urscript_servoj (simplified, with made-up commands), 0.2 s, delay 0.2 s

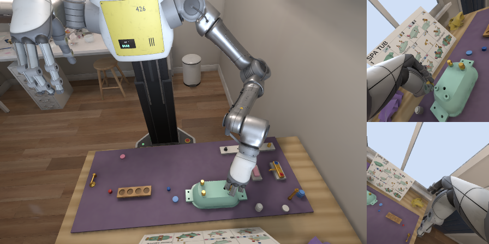R joints 96 55 -52 107 -103 100 -111, 556 -90 568, 0 0 -100, 100 0 0, 104, tips 9 -10 133, 25 112 135, 7 113 135, -11 113 131. L joints 21 48 -29 101 49 -52 4, 652 321 119, 7 -4 -100, -86 50 -8, 4, tips 17 -38 134, 26 -57 135, 6 -60 135, -11 -47 60. Torso joints 841. Base. Camera 947 163 780, -69 1 -72, 6 100 -5
right: servoj([1.6706, 0.9652, -0.9125, 1.8724, -1.8036, 1.7453, -1.9332])
right: rq_move(0)
right: set_thumb([0.009, -0.010, 0.133])
right: set_index([0.025, 0.112, 0.135])
right: set_middle([0.007, 0.113, 0.135])
right: set_ring([-0.011, 0.113, 0.131])
left: servoj([0.3603, 0.8312, -0.5065, 1.7541, 0.8488, -0.9121, 0.0747])
left: rq_move(245)
left: set_thumb([0.017, -0.038, 0.134])
left: set_index([0.026, -0.057, 0.135])
left: set_middle([0.006, -0.060, 0.135])
left: set_ring([-0.011, -0.047, 0.060])
set_torso([0.841])
set_base([0.000, 0.000, 0.0000])

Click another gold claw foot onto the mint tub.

right: servoj([1.6700, 0.9651, -0.9125, 1.8712, -1.8035, 1.7445, -1.9341])
left: servoj([0.3554, 0.8184, -0.5127, 1.7344, 0.8392, -0.8918, 0.0642])
left: rq_move(255)
left: set_thumb([0.015, -0.045, 0.132])
left: set_index([0.025, -0.055, 0.134])
left: set_middle([0.007, -0.053, 0.132])
set_base([0.000, 0.000, -0.0006])
